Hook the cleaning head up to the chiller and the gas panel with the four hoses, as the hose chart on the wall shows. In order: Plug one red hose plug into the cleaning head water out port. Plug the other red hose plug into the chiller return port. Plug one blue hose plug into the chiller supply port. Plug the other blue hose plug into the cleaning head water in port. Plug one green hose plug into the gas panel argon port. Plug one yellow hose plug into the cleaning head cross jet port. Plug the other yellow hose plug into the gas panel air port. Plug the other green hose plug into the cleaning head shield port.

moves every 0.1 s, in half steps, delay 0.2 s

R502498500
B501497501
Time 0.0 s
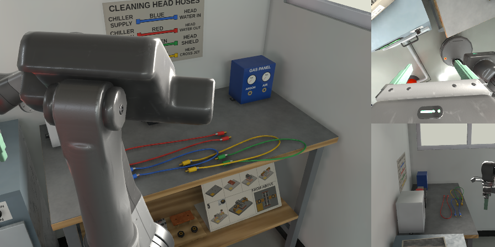C533 R374632403500600500600500509110e456556363

B503491505
B506482510
B510472514
B513463518
R504500503 B516456522
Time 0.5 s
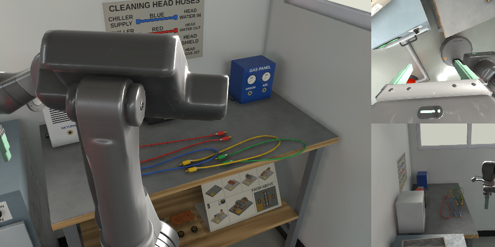C533 R378632403500600500599500511110e460555364

B518450525
B521445528
B522441531
B523438532
B524436533
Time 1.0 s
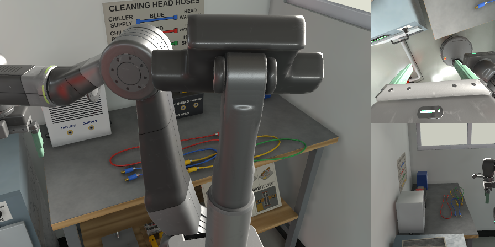C533 R398632406500600500598500520110e481555375

B524436533
B523437532
B522440530
B521444528
B519450526
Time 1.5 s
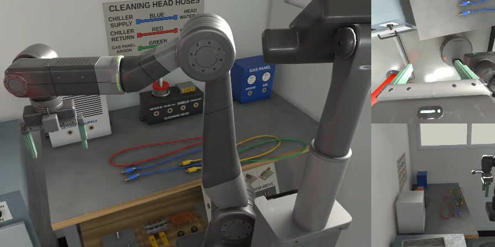C533 R424632413500600500595500532110e510556391

B516456523
B513463519
B510471515
B507480510
B504490505
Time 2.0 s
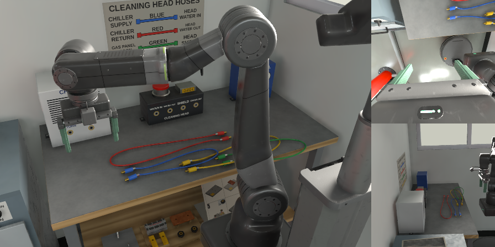C533 R441632420500600500592500540110e530556407

hold
hold
hold
hold
hold
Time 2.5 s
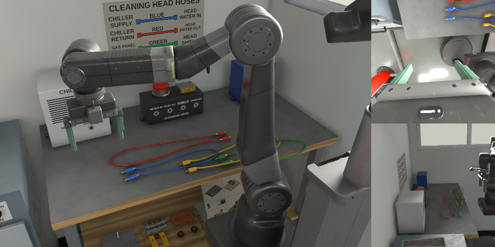C533 R443632420500600500591500541110e534556410

R512504512502514502460
R522512525506526503460
R538518538508530501460
R548526550508532501500
R559534564506532501460
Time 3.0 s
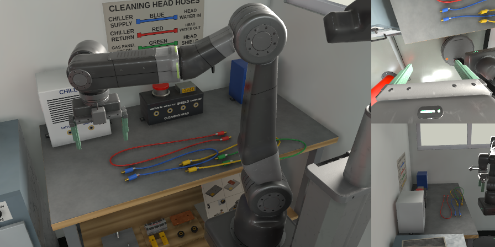C533 R446634424499600503596500530104e536555410

R567538574508530501462
R571540577508530501500
R573540577508532500500
R573540577508532500500
R573540575508532500500
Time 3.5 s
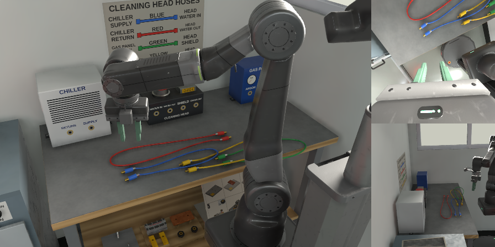C533 R463644442500600509600500500034e545554412

R573540575509532498500
R573540577507530497500
R571540577507530497500
R571542577509532498500
R573542575509532496500
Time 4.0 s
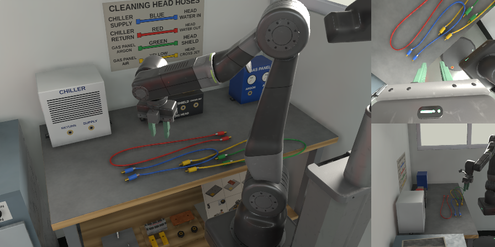C533 R482655463504599514596500471034e550553413

R573540575507530495500
R571540577507530495500
R571542577507532495500
R573542575507532495500
R573540575507530495500
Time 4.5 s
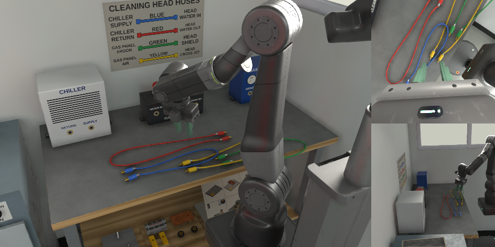C533 R502666484512598518583500444034e545554418

R573540575507530493500
R571542575507532493500
R571542575507532493500
R572540573505530493500
R570538570505530493500
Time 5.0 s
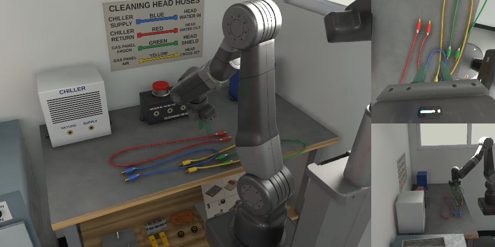C533 R521678504522596518563500422034e537557432

R565536565505530493500
R553530553503530493500
R543524543503526493500
R529516530503520494500
R519510516503514496500
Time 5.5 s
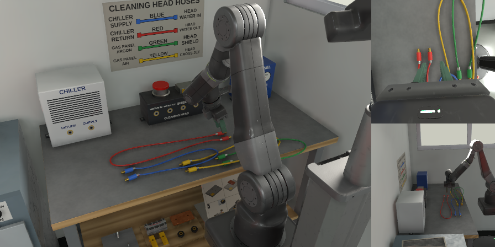C533 R538688520533594513538499408034e534564452

R509504508
hold
hold
hold
hold
hold
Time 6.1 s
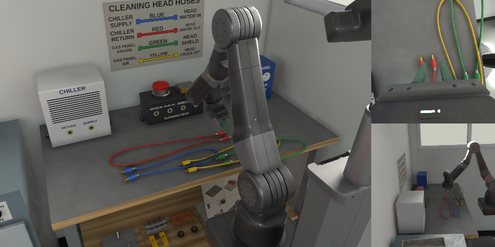C533 R541690524536593511531500405034e533567458

R501496496
hold
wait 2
R500520498500494500500
R498538498500488500500
R498546500500488500500
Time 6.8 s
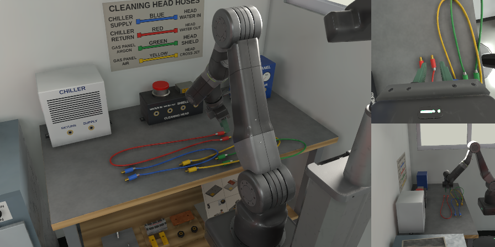C533 R542689524536593511531500405034e533566458

R500542500502490500500
R500536498502494500500
R500528498
R500518498
R500508498
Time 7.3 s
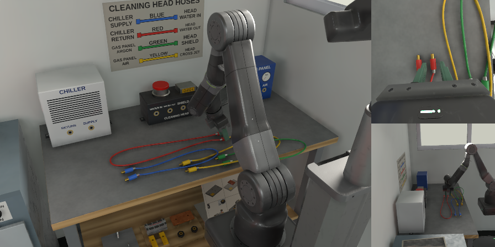C533 R541700524535593515539500408034e530571464

R500502498
hold
R500500500500500500466
hold
R500498498
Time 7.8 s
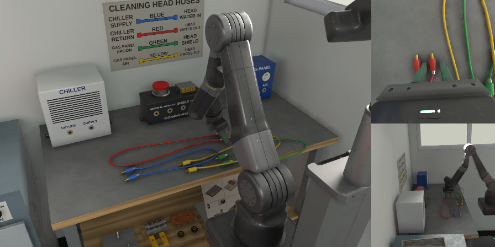C533 R541703524535593515539500408034e529572466

hold
hold
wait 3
R500484498
R500468500500496500500
R496454499500486500500
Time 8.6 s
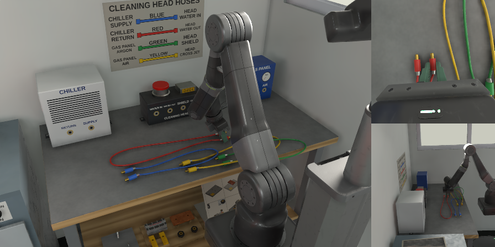C533 R541703524535593515539500408014e529572466

R489446502500474500500
R481444504500466500500
R475446505500464500500
R466452508500462500500
R458458508500462500500
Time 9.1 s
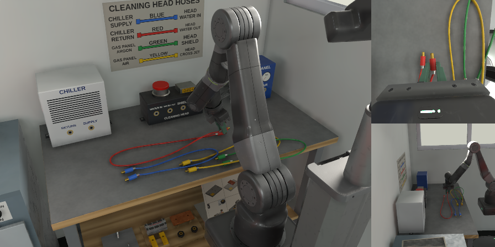C533 R539691525531593520554500416014e533566457

R449468509500462500500
R445478510500462500500
R441486511502462500500
R441492511502462500500
R441496511500462500500
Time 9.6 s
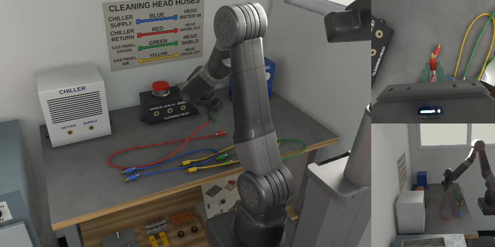C533 R527682527523593530580500441014e533562448

R439500511500462500500
R439502513500462502500
R441504513500462502500
R442506515502462500500
R445510520502462500500
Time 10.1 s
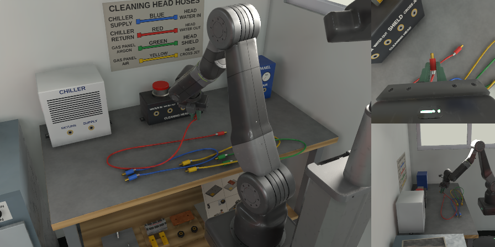C533 R510681531511592537596500473014e529563448

R450516525500462500500
R458524529500462502500
R467530536500462502500
R476530540500462500500
R480526539502466500500
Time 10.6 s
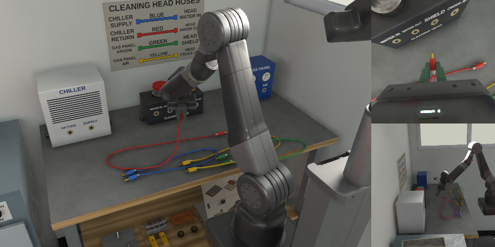C533 R495685537497592538600500509014e524567454

R483518535502472500500
R487508526500480500500
R493504517500486500500
R497500507
hold
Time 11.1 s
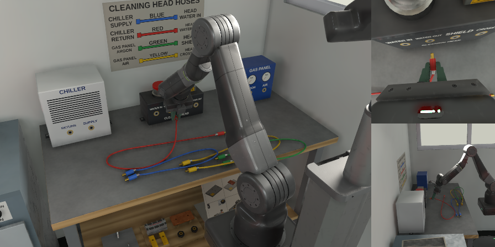C533 R490692547486592536593500537014e520573464

hold
hold
R499496504498498500500
R496496511
R495498513498500500500
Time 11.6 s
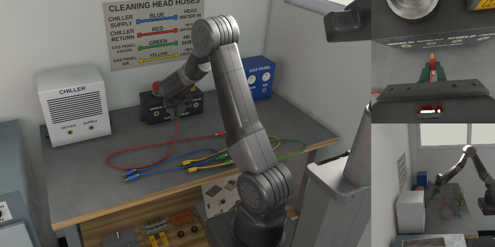C533 R489692549485592536592500539014e520574464

R496498511
R496498511
R495498513
R496498511
R496498509
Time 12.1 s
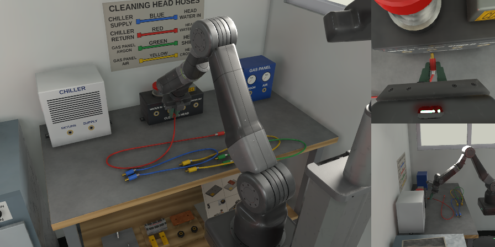C533 R487692553485593535592500540014e520576467

R496498511
R495498513
R493498515
R492498519
R492498519
